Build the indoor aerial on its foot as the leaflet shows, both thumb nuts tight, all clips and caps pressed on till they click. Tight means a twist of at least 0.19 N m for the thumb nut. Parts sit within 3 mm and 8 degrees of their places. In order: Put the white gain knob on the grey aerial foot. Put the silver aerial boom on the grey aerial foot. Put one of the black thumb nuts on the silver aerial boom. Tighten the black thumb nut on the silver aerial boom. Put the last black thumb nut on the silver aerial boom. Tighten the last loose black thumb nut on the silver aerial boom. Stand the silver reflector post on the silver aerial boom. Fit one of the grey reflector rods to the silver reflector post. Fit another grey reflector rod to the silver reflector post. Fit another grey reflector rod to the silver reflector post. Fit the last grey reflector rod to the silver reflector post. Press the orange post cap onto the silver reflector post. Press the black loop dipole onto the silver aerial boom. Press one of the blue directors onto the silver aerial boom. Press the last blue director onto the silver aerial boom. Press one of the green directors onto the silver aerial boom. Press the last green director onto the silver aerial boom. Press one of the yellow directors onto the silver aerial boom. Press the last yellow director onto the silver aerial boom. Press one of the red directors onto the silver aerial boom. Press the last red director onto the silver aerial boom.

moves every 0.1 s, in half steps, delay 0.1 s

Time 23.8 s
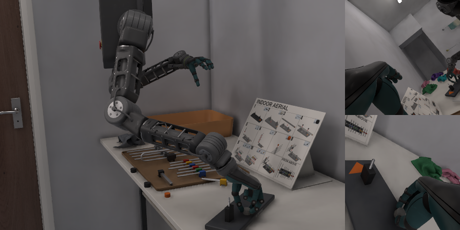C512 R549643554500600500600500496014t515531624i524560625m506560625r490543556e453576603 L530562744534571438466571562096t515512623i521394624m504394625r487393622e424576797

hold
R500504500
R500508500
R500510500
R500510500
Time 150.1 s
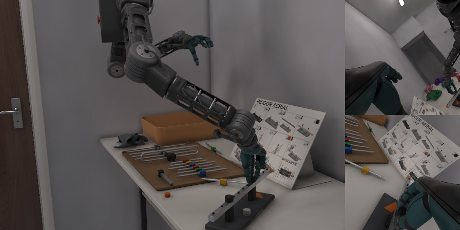C512 R558628583500600500571500571017t515531624i523561625m507564626r490540563e468530576 L530538744534571438466571562096t515512623i521394624m504394625r487393622e424551797

R500500500500556498500r500500497
R500500500500542498500r500500497
R500500500500538498500t500513496i499494498m500490496r500501497
R500500500500536500500t500510497i499496499m500492497r500501497e497484490
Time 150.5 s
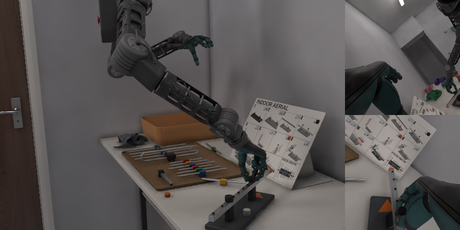C512 R558628583501600500594499534016t516531624i524561625m506564626r490541558e465524572 L530537744534571438466571562096t515512623i521394624m504394625r487393622e424552797

R502498504500536500500e475516512
R502498504502542498500r500501499e444560545
R502500502500548498500
R502498500500554500500t502513496m500491496r500502499
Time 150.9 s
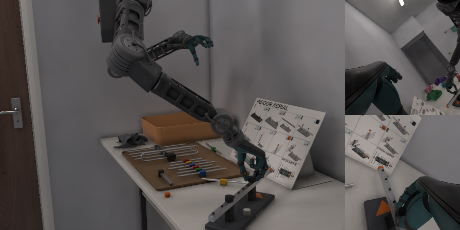C512 R558628583501600500600499509017t514530624i524560625m506564626r490542556e456533579 L530538744534571438466571562096t515512623i521394624m504394625r487393622e424552797

R502498500498556500500t502515496i499496499m500490496
R504498498498564500500t502516495i499495498m500489495
R504498498498578500500
R504498498498590500500e516578652
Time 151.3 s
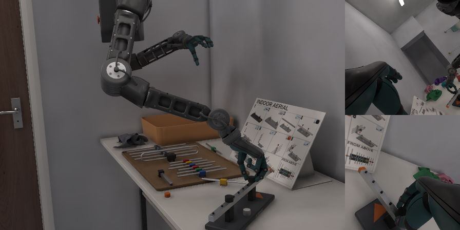C512 R558628583501600499594499466017t515530624i524560625m507564626r490544556e450552604 L530538744534571438466571562096t515512623i521394624m504394625r487393622e424551797

R502498500498600500500e537554616
R502498500500604500500e553528561
R502498498500608500500e570516529
R502498498498610502500e585508518
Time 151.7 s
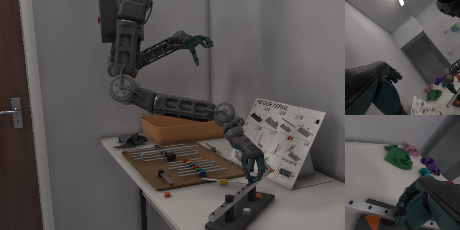C512 R558628583500600500549500413017t515531624i524560625m507564626r490544556e459559620 L530537744534571438466571562096t515512623i521394624m504394625r487393622e424552797

R502498498498610502500e599504517
R502498498498610500500e607496514
R500498496498612500500
R501498494500612500500e620480527
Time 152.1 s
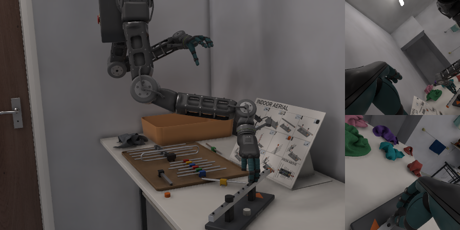C512 R559628582500600499472499404017t515530624i524560625m507563625r490544556e480559624 L530538744535571438466571562096t515512623i521394624m504394625r487393622e424552797

R500498496500610500500
R501498494500610500500
R501500494500610500500t503516496i499497500
R500500496502600500500
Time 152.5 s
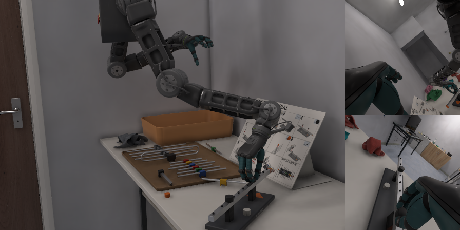C512 R559628582499600500411499454016t514530624i524559624m507563625r490544556e504550626 L530537745535571438466571562096t515512623i521394624m504394625r487393622e424552797

R500498498502562500500
hold
R502500498500504500500
R502500498
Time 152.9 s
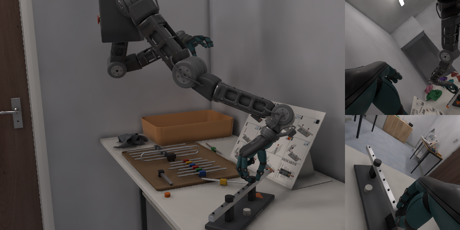C512 R559628582499600500401499489016t514531624i523560625m507564625r490544556e511545623 L530538745534571438466571562096t515512623i521394624m504394625r487393622e424552797

hold
Rt503511497i500497499m499491497
R500498502502496498500t501503499i500499499m500497499
R499496506502486500500t500499500i500501500m500501500
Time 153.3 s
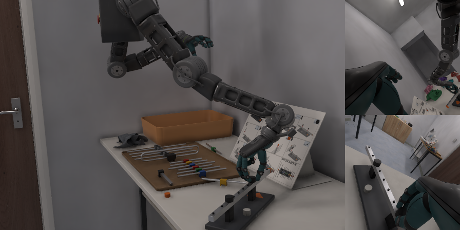C512 R559628582499600500401499489017t514530624i524560625m506564626r490544556e511546624 L530538744534571438466571562096t515512623i521394624m504394625r487393622e424552797

R499494506500460500500t500497500i499503500m500503500
R502494504500432500500t499496500i500507500m500506500
R502498504502408500500t500492500i500512500m500509500r500498504
R502500502502394502500t500494500m500505500r500499505
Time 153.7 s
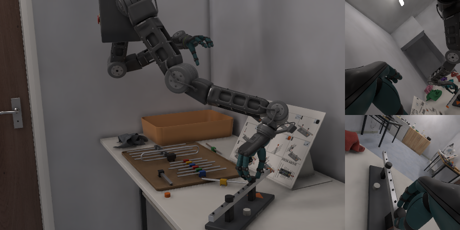C512 R559627583499600500415499447030t514525625i524568625m507571626r490543557e499553628 L530537744534571438466571562096t515512623i521394624m504394625r487393622e424552797

R502498502500388502500i500504500r500499505e384538477
R500500504500388500500m500499500r500499505e376522450
R498502504502388500500t501500500r500499505
R498502502502388500500r500499504
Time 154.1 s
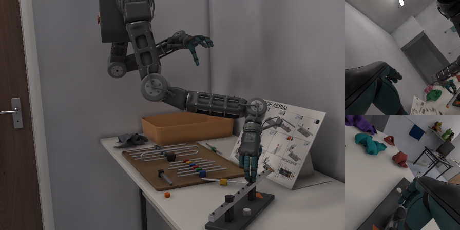C512 R559627583499600499480499402036t514521624i524572625m507572626r490541564e475559620 L530537744534571438466571562096t515512623i521394624m504394625r487393622e424551797

R500500502502388500500r500499502e395476416
R500498500502388500500
R500498498502388500500e428440391
R498500500502388498500
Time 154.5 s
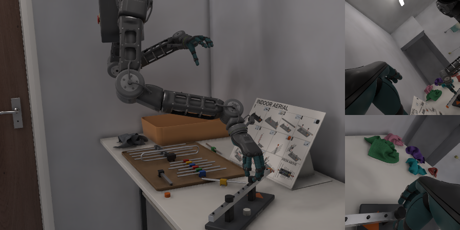C512 R558627583499600498558499419036t515521624i524572625m507572626r490540566e456551601 L530538744534571438466571562096t515512623i521394624m504394625r487393622e424551797

R498500498504390498500
R500498496504396498500e518388373
R503496494504416498500
R501496492502438498500
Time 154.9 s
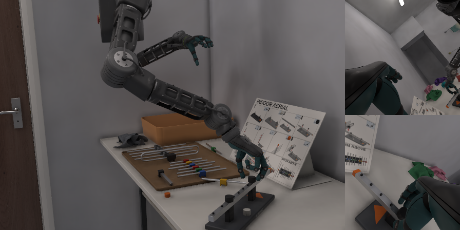C512 R558627584500600498598499479036t515521624i524572625m507572626r490540566e458531577 L530538744534571438466571562096t515512623i521394624m504394625r487393622e424551797

R500498496502450500500
R503498494502452500500
R505496490502458500500
R503496490502472500500
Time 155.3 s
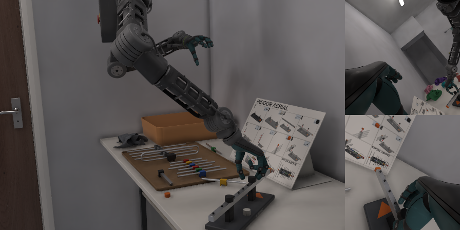C512 R558627583501600499599499517036t515521624i524572625m507572626r490540566e471515567 L530538744535571438466571562096t515512623i521394624m504394625r487393622e424551797

R500498496502480500500
R500498498502482500500
R500498496500482500500
R499498494500484500500
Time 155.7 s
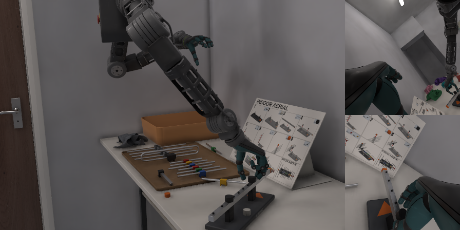C512 R559627583502600500596498529036t515521624i524572625m507572626r490540566e482507566 L530537744535571438466571562096t515512623i521394624m504394625r487393622e424551797

R494502495500484502500
R494502497500482502500
R496500498500482500500
R496500500500482500500
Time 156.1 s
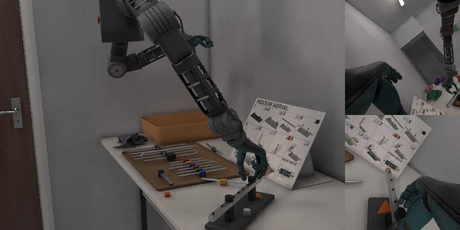C512 R559627582502600500591499540036t515521624i524572625m507572626r490540566e489503566 L530537744534571438466571562096t515512623i521394624m504394625r487393622e424551797

R496502502500482502500
R500502502502480502500
R500500502502466500500
R498500500500438500500
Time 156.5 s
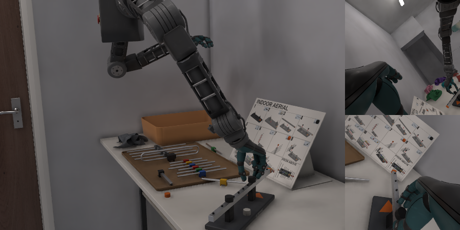C512 R558627583502600500583499556036t515521624i524572625m507572626r490540566e493503567 L530538744534571438466571562096t515512623i521394624m504394625r487393622e424551797

R498500500500412500500
R500500498502398502500
R498502498502390502500
R500506500500388502500
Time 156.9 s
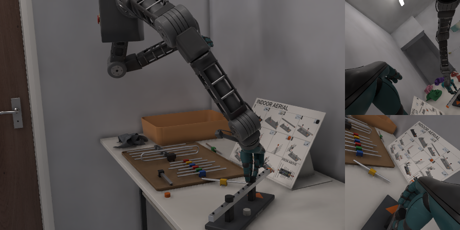C512 R558627582501600501527499596036t515521624i524572625m507572626r490540566e503509575 L530538744534571438466571562096t515512623i521394624m504394625r487393622e424551797

R500508502500398502500
R502506502502438502500
R502504502502476500500
hold
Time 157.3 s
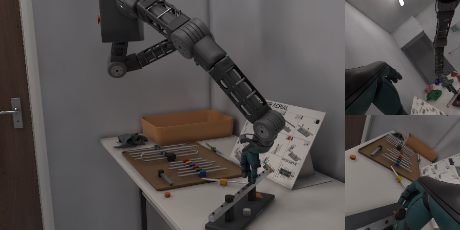C512 R558628583500600501478499598036t515521624i524572625m507572626r490540566e512516585 L530538744534571438466571562096t515512623i521394624m504394625r487393622e424551797

R500500502500500500500
hold
hold
R504502498500504500500t500505500i500495500m500494500
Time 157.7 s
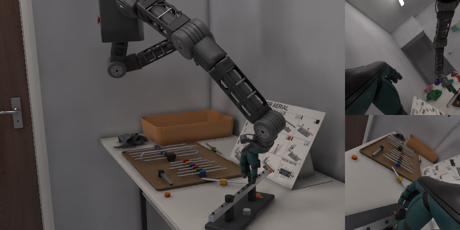C512 R558628583500600501479499598035t515522624i524572625m507572626r490540566e512516585 L530538744534571438466571562096t515512623i521394624m504394625r487393622e424551797

R508502499500506500500
R506500499500508500500t500505500i500495500m500494500
R502500500500510500500t500505500i500494500m500494500
R498500498500516500500t500504500i500495500m500494500
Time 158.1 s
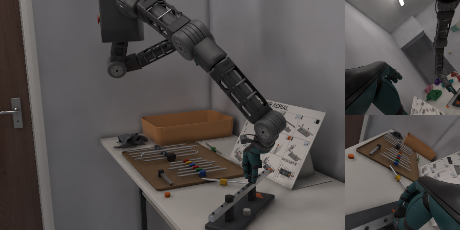C512 R559628582500600501484499599023t515528625i524566626m507565626r490540566e512517585 L530537744534571438466571562096t515512623i521394624m504394625r487393622e424551797

R498502500500524500500t500505500i500494500m500496499
R498502500498538500500t500499500i500494500m500499499
R496500500498556500500i500496500
R496500500498572498500t501508498i499498499m499494498
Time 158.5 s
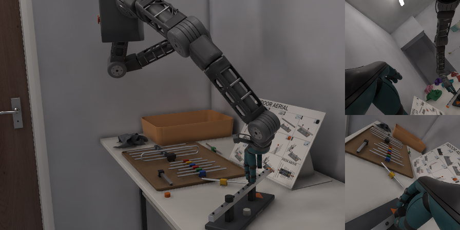C512 R559628583500600501511499599020t515527625i524560626m507564626r490540566e507513579 L530537744534571438466571562096t515512623i521394624m504394625r487393622e424551797

R498500500500584498500t502516496i499497498m499492497r500500497
R498500498500590498500t502518495i499494497m499489496
R500500500500588498500i499493498r500500497
R500498500498576500500t501515496m500488496r500500497
